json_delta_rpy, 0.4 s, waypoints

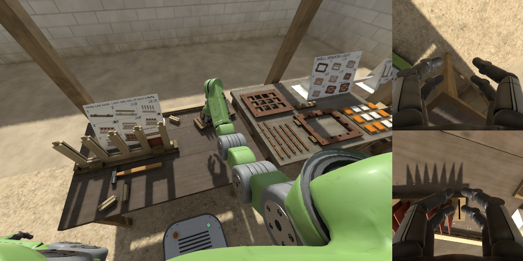R 633 -238 885, 1 0 -100, -28 96 0, 12, tips 18 -14 147, 18 14 147, -18 14 146, -18 -14 147. L 239 692 757, 5 14 -99, 70 70 14, 50, tips 18 33 147, 18 -33 146, -18 -33 146, -18 33 147. Base. Head -14 53. Camera 97 -17 1540, 59 -15 -79, -24 -97 0

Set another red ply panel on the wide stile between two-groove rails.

{"right": {"position": {"x": 6.3, "y": 0.5, "z": -4.0}, "rotation": {"roll": -0.1, "pitch": 0.4, "yaw": 0.2}, "grip": 0.10, "thumb": {"thumb_x": 0.0, "thumb_y": -0.2, "thumb_z": 0.1}, "index": {"index_x": 0.0, "index_y": 0.4, "index_z": 0.3}, "middle": {"middle_x": 0.0, "middle_y": 0.4, "middle_z": 0.3}, "ring": {"ring_x": 0.0, "ring_y": -0.3, "ring_z": 0.1}}, "left": {"position": {"x": 6.3, "y": 0.5, "z": -2.0}, "rotation": {"roll": 0.0, "pitch": 0.3, "yaw": 0.0}, "thumb": {"thumb_x": 0.0, "thumb_y": -0.1, "thumb_z": 0.0}, "index": {"index_x": 0.0, "index_y": -0.1, "index_z": -0.1}, "middle": {"middle_x": 0.0, "middle_y": -0.2, "middle_z": 0.0}, "ring": {"ring_x": 0.0, "ring_y": 0.4, "ring_z": 0.0}}, "base": {"forward": 71.4, "left": -1.2, "turn_left": 0.4}}
